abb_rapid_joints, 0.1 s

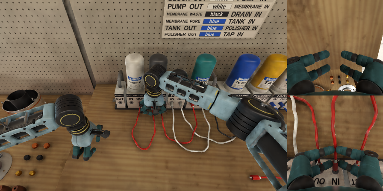R joints 73 15 -79 73 71 -91 -36, 529 -42 58, 2 0 -100, -3 100 0, 2, tips 19 -8 109, 19 9 109, -19 13 108, -19 -13 108. L joints 56 61 -68 130 72 -93 56, 361 198 67, 0 -1 -100, -99 15 0, 22, tips 19 19 109, 19 -19 109, -19 -18 109, -19 19 109. Torso joints 708. Base. Head 0 45. Camera 135 1 570, 71 0 -71, 0 -100 0
T_ROB_R: MoveAbsJ [72.7,15.1,-78.6,73.3,71.2,-91.0,-35.6], vmax, fine, tool0;
T_ROB_R: g_MoveTo 1.5;
T_ROB_R: Set_thumb [18.6,-8.3,109.1];
T_ROB_R: Set_index [18.6,9.4,109.1];
T_ROB_R: Set_middle [-18.6,13.3,108.4];
T_ROB_R: Set_ring [-18.6,-12.7,108.3];
T_ROB_L: MoveAbsJ [56.2,61.1,-68.2,130.0,72.4,-93.2,56.5], vmax, fine, tool0;
T_ROB_L: g_MoveTo 22.0;
T_ROB_L: Set_thumb [18.6,19.2,108.9];
T_ROB_L: Set_index [18.6,-19.0,109.1];
T_ROB_L: Set_middle [-18.6,-18.5,109.0];
T_ROB_L: Set_ring [-18.6,18.6,108.7];
Set_torso [707.5];
Set_base [0.0,0.0,0.0];
Set_head [0.0,45.0];

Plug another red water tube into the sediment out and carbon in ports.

T_ROB_R: MoveAbsJ [72.2,13.6,-79.0,70.0,70.4,-89.5,-37.2], vmax, fine, tool0;
T_ROB_R: g_MoveTo 0.0;
T_ROB_R: Set_thumb [18.6,-5.1,107.6];
T_ROB_R: Set_index [18.6,4.9,106.5];
T_ROB_R: Set_middle [-18.6,10.1,106.6];
T_ROB_R: Set_ring [-18.6,-9.8,106.7];
T_ROB_L: MoveAbsJ [52.1,64.6,-69.5,133.5,69.0,-90.0,64.6], vmax, fine, tool0;
T_ROB_L: Set_index [18.6,-19.1,109.0];
T_ROB_L: Set_middle [-18.6,-18.0,109.1];
T_ROB_L: Set_ring [-18.6,18.7,108.6];
Set_base [0.0,-0.2,0.0];
Set_head [0.0,44.8];
